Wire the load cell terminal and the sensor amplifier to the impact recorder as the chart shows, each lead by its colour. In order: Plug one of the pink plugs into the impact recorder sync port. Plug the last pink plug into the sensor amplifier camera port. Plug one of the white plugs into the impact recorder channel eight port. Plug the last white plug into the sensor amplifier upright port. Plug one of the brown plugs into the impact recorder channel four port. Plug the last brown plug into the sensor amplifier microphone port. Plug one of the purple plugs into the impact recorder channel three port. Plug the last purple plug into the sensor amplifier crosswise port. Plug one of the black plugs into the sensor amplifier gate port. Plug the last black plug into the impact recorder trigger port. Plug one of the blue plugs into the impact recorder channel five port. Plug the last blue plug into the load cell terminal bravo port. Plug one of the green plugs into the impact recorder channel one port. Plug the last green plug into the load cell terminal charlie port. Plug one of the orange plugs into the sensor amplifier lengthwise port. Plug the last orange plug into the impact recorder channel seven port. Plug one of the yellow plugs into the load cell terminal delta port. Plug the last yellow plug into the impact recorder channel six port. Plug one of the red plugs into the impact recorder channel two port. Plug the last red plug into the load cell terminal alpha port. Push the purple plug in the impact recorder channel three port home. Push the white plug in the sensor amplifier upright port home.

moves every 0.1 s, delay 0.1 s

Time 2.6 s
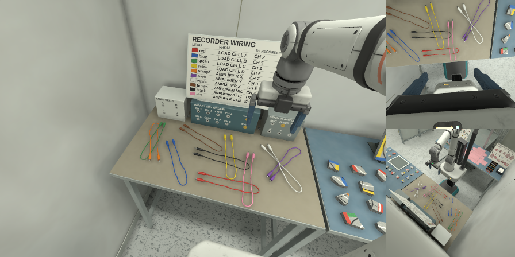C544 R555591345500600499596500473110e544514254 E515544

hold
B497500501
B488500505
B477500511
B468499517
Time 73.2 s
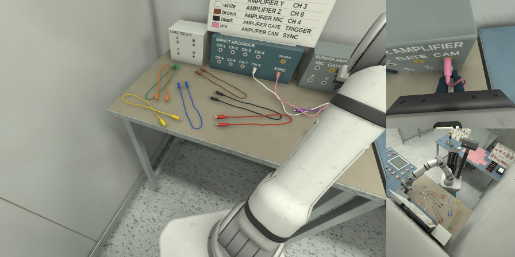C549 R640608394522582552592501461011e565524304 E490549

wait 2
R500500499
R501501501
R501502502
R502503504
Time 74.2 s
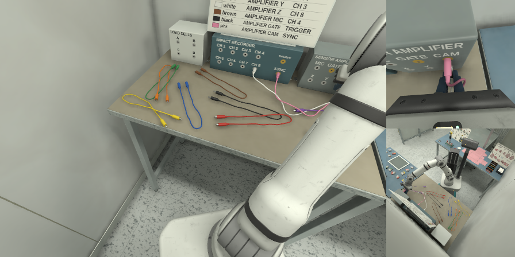C549 R641608394521583552592501461011e565525305 E490549

hold
R502503503499500500500
R500500501
hold
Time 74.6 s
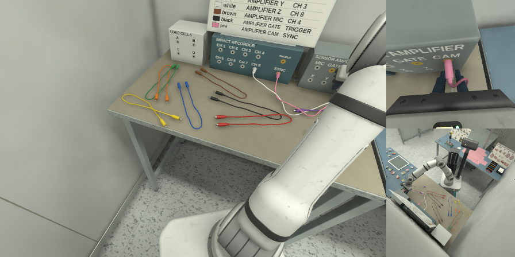C549 R641608395522583551592500460022e566525305 E490549

R499497498500500500503
R497491492
R490483485500499500500
R480477478499498500500
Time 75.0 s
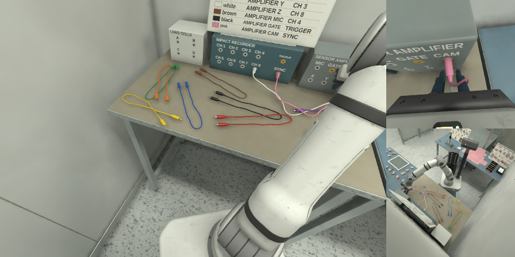C549 R640606392522583552592500460025e562523302 E490549

R466478477499496500500
R452486481499493500500
R442492485498490501500
R439494487498489501500
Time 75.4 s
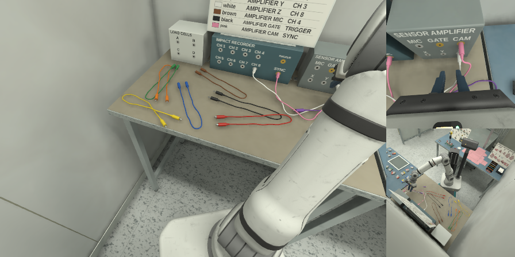C549 R623598384518583552595499468025e549516290 E490549

R439495490499489501500
R438496494499488501500
R437496499499487501500
R437497503499486501500
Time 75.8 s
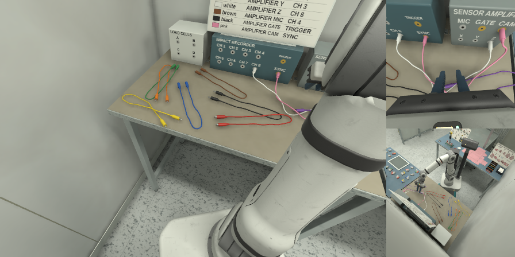C549 R596596380509584553599500484025e536513280 E490549

R438497508499485500500
R438498513499485500500
R439499519499484501500
R441500523499483501500
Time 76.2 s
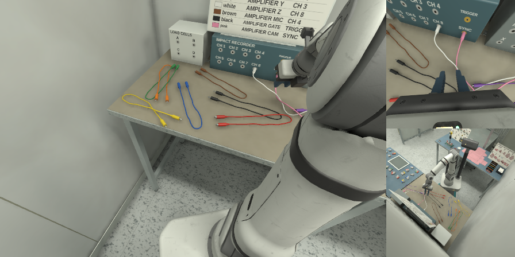C549 R569595385498585553600499506025e532513276 E490549

R443501527499484501500
R444502529499484501500
R446503532500485500500
R448504536500486500500
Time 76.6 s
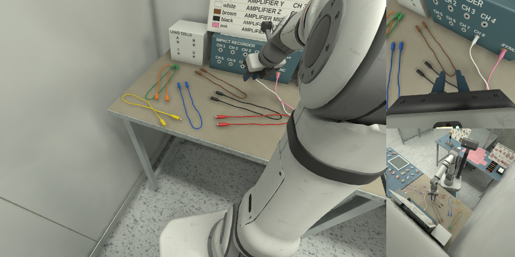C549 R545595396485586549596500529025e533513284 E490549

R451505539500487501500
R455507543499488501500
R458508545499490500500
R459508546500490500500
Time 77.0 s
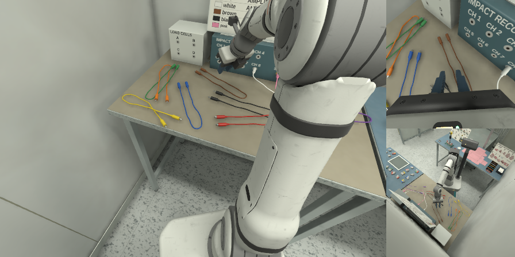C549 R525598414477587544589500546025e532517302 E490549

R462511543500491500500
R468517537500493500500
R477520528
R487519518501498501500
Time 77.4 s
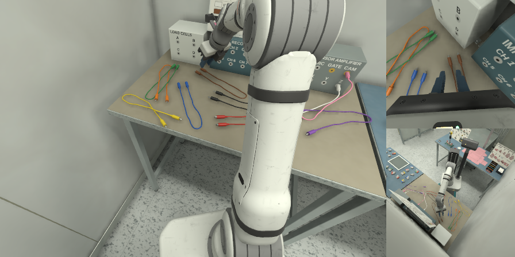C549 R511604431473587541583500556025e529525319 E490549

R494513509
R498506503
hold
hold
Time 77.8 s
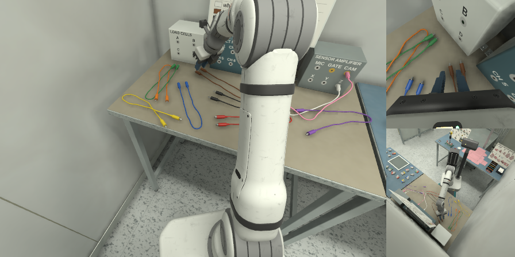C549 R508608434471587541582500557025e528526322 E490549

hold
R499507502500501500500
R498514504
R498517505
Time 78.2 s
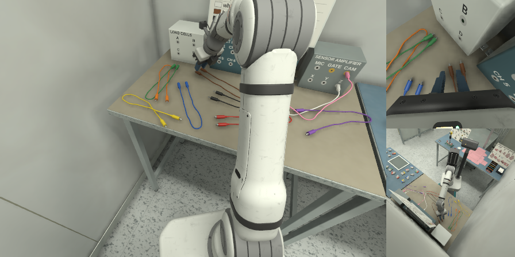C549 R508611435472587541583500556025e528527324 E490549

R498517504
R499514502
R499509501
R500504500
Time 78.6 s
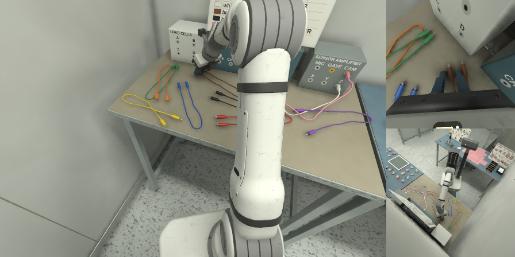C549 R507617436472587541583500556025e528529327 E490549

hold
hold
R500502500500500500475
hold
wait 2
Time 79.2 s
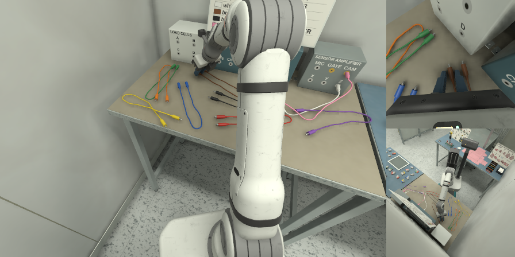C549 R507617436471586542583500556012e528529327 E490549

hold
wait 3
R501494499
R503484497
R505469493500502500500
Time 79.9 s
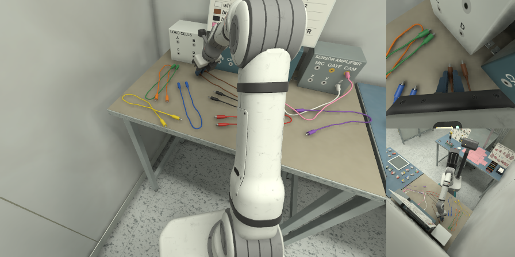C549 R507616436472586541583500556011e528528325 E490549

R508459488500504500500
R514456479500508500500
R521457471499513500500
R527459467499518500500
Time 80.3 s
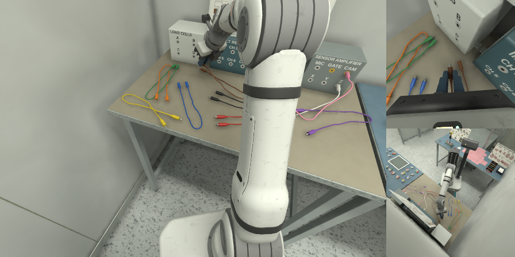C549 R512598429476586544588500548011e529521311 E490549

R533464467500522500500
R539475470500526500500
R544485474499529500500
R549496480499531499500
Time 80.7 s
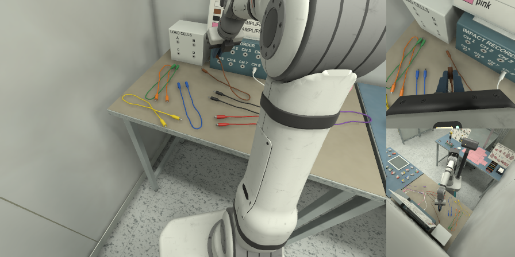C549 R527585415492586550599501515011e531515294 E490549

R553504485500531499500
R555511493500528500500
R554516501500523500500
R544520513499516499500
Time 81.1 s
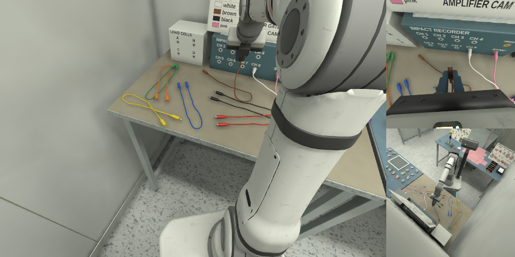C549 R550587410513586549596501473011e533515292 E490549

R532519522500509499500
R520515523500504500500
R510509516
R504504508
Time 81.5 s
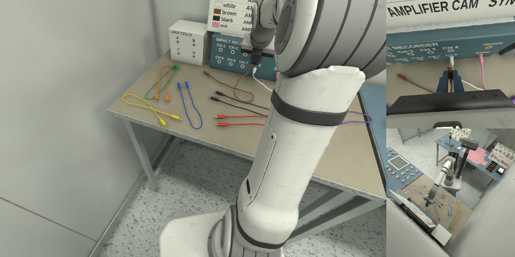C549 R562594418519587546592500461011e536518303 E490549

hold
hold
hold
R504500505500501500500
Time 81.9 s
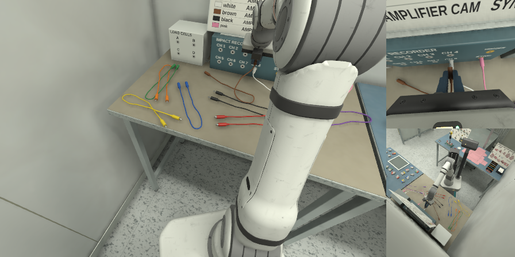C549 R563594419519586546592500461011e536518304 E490549

R507499510499501500500
R507500511499501500500
R506499510
R505500509
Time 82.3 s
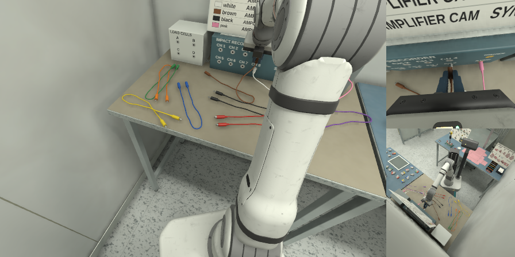C549 R565594423520587545592500460011e537520308 E490549

R504501509
R505502510
R505503511
R505503510
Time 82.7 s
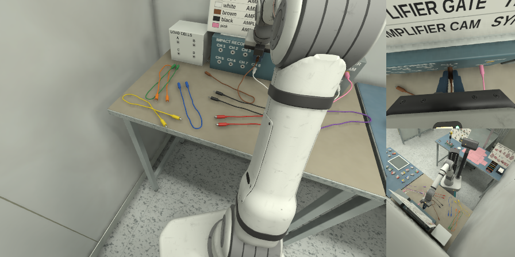C549 R567594426519587545592500460011e538521312 E490549

R503503506
R502502502
R500501498
hold
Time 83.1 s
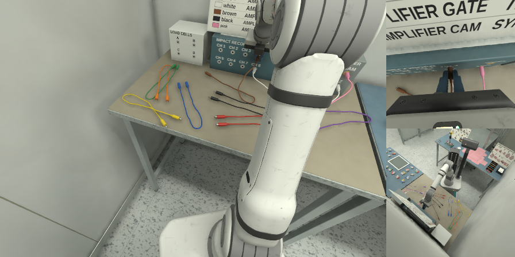C549 R567594426520587545592500460011e538520310 E490549

R500501497
hold
hold
R500501498499500500511
hold
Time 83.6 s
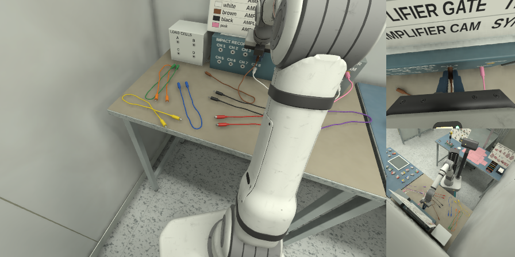C549 R566594426520586546592500460011e538520310 E490549

hold
hold
R498496496500501500507
R496490490
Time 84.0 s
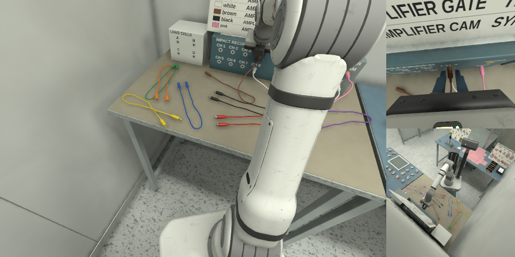C549 R566594425520587546592500460026e537520309 E490549

R488484482500498500500
R476481475500494500500
R462486473500487500500
R449497479500479500500
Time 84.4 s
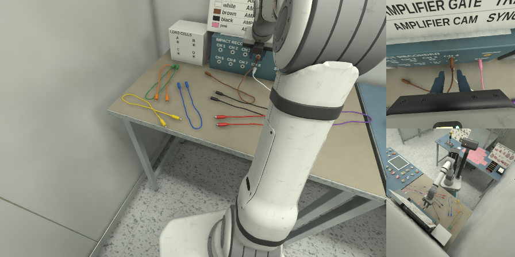C549 R559588417517587547594500466029e534516297 E490549

R443505492499473500500
R445506506499469500500
R451512518500469501500
R456522528500471501500
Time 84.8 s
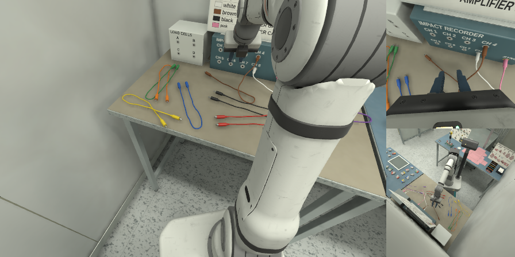C549 R535589415498587550600499506029e532516298 E490549

R462532533500476501500
R472537531500484501500
R482533524501491500500
R490525516501496500500
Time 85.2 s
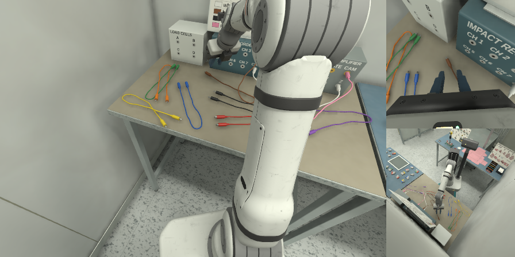C549 R521603427482587546593500536029e530522314 E490549

R496516509
R499507504
hold
hold
